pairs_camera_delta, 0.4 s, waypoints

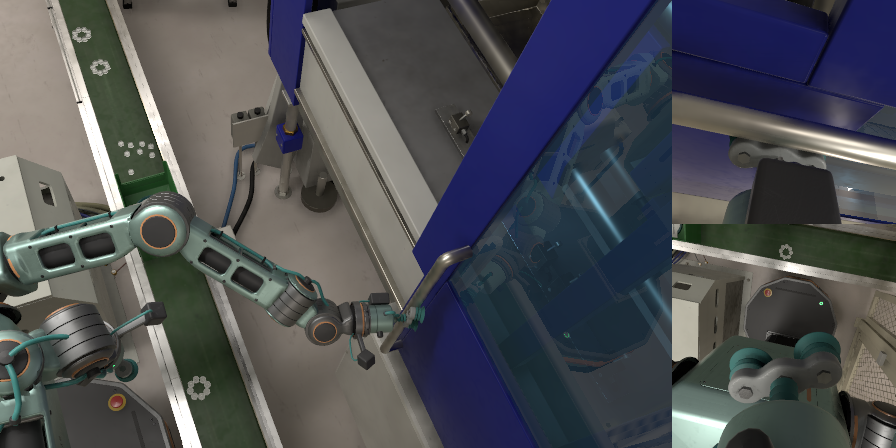R -317 193 918, -9 31 95, 73 67 -15, 40. L 162 176 1211, 99 -2 16, 13 -46 -88, 40. Camera 1723, 13 -46 -88

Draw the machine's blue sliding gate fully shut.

R: position x=+0 y=-1 z=+1 rotation rx=-0.2 ry=+0.0 rz=+0.1 | L: position x=-34 y=-93 z=+44 rotation rx=+0.9 ry=-3.2 rz=-6.1
